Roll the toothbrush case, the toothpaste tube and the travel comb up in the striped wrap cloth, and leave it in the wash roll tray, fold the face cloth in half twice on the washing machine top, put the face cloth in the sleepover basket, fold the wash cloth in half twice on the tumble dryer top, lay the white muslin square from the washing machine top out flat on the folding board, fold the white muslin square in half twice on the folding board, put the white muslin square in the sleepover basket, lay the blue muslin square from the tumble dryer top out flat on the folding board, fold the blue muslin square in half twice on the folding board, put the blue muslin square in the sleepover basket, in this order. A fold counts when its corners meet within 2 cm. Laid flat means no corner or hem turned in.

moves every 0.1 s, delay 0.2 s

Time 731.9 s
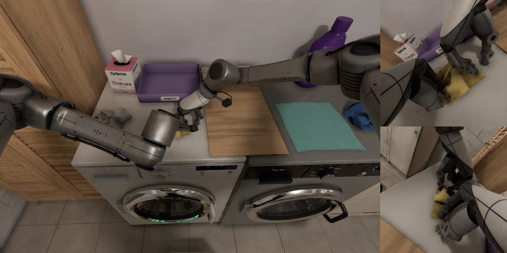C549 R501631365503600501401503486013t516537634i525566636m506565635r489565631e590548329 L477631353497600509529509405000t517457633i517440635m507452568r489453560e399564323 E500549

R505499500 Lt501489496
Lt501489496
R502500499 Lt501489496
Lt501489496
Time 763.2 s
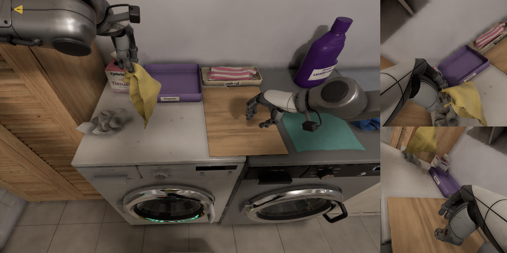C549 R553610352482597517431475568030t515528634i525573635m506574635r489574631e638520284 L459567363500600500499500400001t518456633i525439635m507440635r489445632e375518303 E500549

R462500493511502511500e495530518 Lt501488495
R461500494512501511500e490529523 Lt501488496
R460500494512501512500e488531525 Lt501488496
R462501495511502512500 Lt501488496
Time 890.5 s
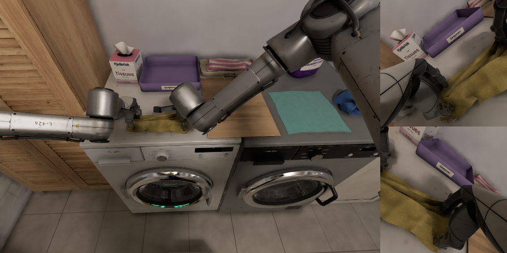C549 R494631372500600501500499600057t513514634i525586635m506588635r489587632e564528333 L446631372501600504501504400038t514477634i525423636m506423635r489422631e370557302 E500549

R500501502t499492500i500506500m500508500r500505500 L501502502t498510500i500495500m500495500r500495500
R500501502t499495500m500505501r500502500 L501502502500500501500t499507500i500498500m500497500r500498500
R500501503t499492500i500509500m500508501r500505500 L501502502t498509500i500495500m500495500r500495500
Rt498489499i500511499m500510500r500506500 L501502502500500500500t498511500i500493500m500493500r500493500
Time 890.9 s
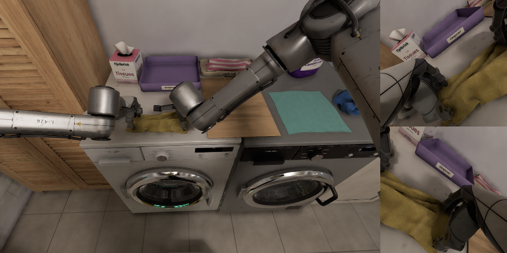C549 R494631373500600501500499600066t512509634i525589635m506593635r488591632e564528333 L446631373501600504501504400049t513484633i525419636m506419635r489418631e371557303 E500549

R501502501i500510499m500511500 L501501501t498514500i500490500m500490500r500490500
Lt498513499i500492500m500492500r500492500
Rt500502500 Lm500495500r500495500
Rt501505501m500501501
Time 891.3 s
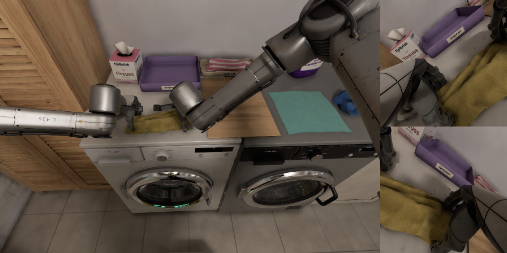C549 R494631375500600502500498600086t510499633i525601635m506602634r488597632e564528333 L446631374501600503501503400070t511495634i525410636m506410635r489409632e371557303 E500549

Rt501505500i500499500m500500501 Lt500500501
Rt501504500i500498501m500498501 Lt500498501
Rt500506500i500494501r500498500 Lt501496501
Rt500513500i499489501m500495500r500496500 L501501499t501495501
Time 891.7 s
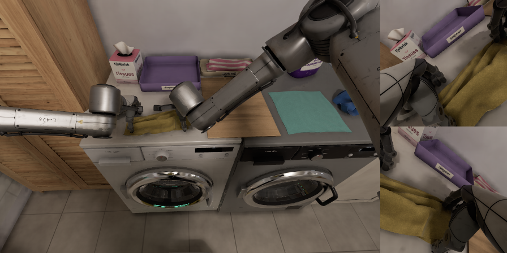C549 R494631375500600502500498600082t511504634i525602635m506603635r488597632e564528333 L446631374501600503501503400077t510500633i525407636m507407635r488406632e371557303 E500549

Rt501516500i499488500m500493500 Lt501494501
Rt500512500i500491500m500493500r500496500 Lt501493500
Rt500507500i500492500m500492501r500494500 Lt501492500
Rt499502500m500493501r500492500 Lt501493500
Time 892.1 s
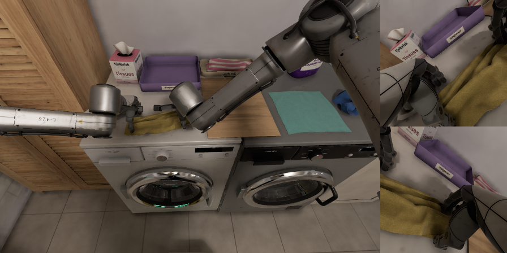C549 R494631375500600502500498600061t513517634i524591635m506597635r488594632e564529333 L446631374501600503501503400075t511498634i525407636m507406635r488406632e371557304 E500549

Rt499500500i500495500m500494500r500492500 Lt501494500
Rm500495500r500494500
Ri500497500m500496500r500495500 Lt501495500
hold
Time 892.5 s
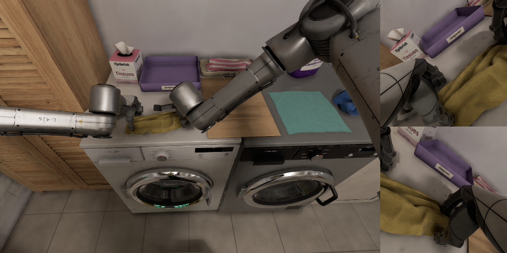C549 R494631375500600502500498600051t514520634i524585636m506590635r488584632e564528333 L446631374501600503501503400070t512492634i525407636m507406635r488406632e371557304 E500549

hold
Rm500498501r500498500
R501497499500500500500t500499500 Lt500497501
R501493498m500498500
R500490499499500501500t500498500i501500500m500499500r500501500
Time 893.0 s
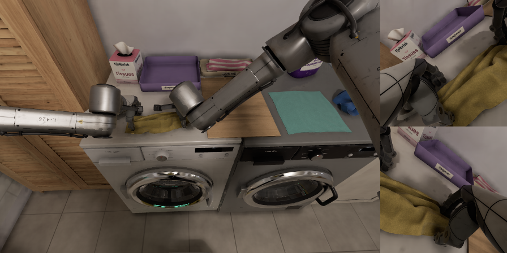C549 R494631375500600502500498600049t514520634i524583636m506587635r489580632e564528333 L446631374501600503501503400068t512491633i525407636m507406635r488406632e371557304 E500549

R501488499498500501500t499494500i501505500m500504500r500507500
R503489500497500500500t499497500i500503500m500501500r500506500 Lt500498500
R504490502496500500500t499494500i500506500m500503500r500509500
R505491503495499500500t500501500i499500500m500498500r500502500
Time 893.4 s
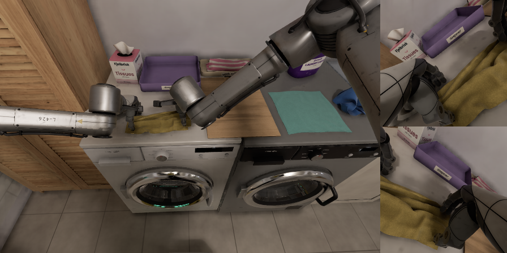C549 R494627374500600501500499600054t513516634i525585636m506588635r489583632e565526332 L446631374501600502501502400068t512491634i525407636m507406635r488406632e371557303 E500549

R506491503494499500500t500501500i500499500
R507491503494500500500t501505500i500496500m500497500r500495500
R506491502494500500500t501505500i500495500m500495500r500495500e499488497 Lt500499500
R504492502495500500500t500501500i500499500m500499500
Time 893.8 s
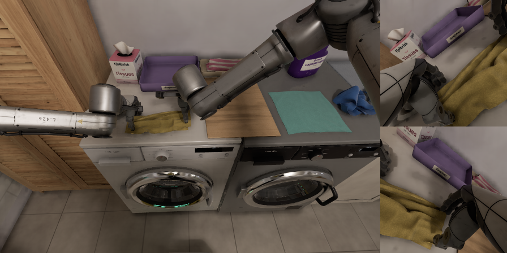C549 R496624375500600493500507600055t513516634i525586636m506587635r489587632e567522331 L446631374501600503501503400068t512491634i525407636m507406635r488406632e371557303 E500549

Rt500507499i500496499m500497499
Rt500501500i500498500m500498500
R502499499t500505500i500496500m500498500
Rt500499500i500500501
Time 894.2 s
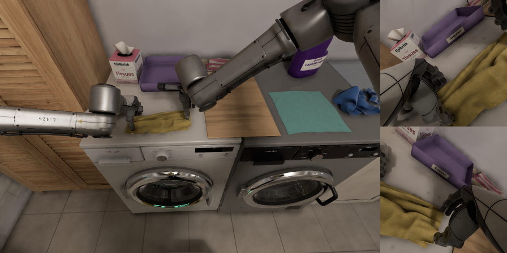C549 R497622376500599487500513599045t514521634i525582635m506583635r489583632e567518330 L446631374501600503501503400068t512491634i525407636m507406635r488406632e371557303 E500549

R501500497502500500500t500499500m500499500r500499499 L501500499503500500500t500499500
R500502494505500500500i500501500 L501498498507500500500
R500504492507500500500i500499499m500499500r500499500 L501497497509501500500t500499500
R500504491508500500500m500499500 L501496496510501500500
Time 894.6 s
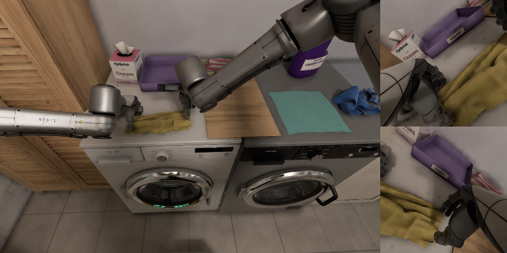C549 R497622375500599489500511599044t514521634i525581636m506582635r489582631e567518330 L446631374501600505501505400069t512492634i525407636m507406635r488406632e371557303 E500549

R500504491509500500500t500501500i500499500m501500500r500499500 L501496495509500500500t500497500i500502500m500503500r500503500
R500504490509500500500t500505500i500497500m500499500 L502496493508500500500t500495500i500501500m500501500r500506500
R500504490508500500500t500501500i500501500m500500501r500499500e495507502 L503496492507500500500t500499500i500500499r500501500
R500504491508500500500i500501500m500499500e494507502 L503495491506500500500t500498500i500503500m500503500r500502500
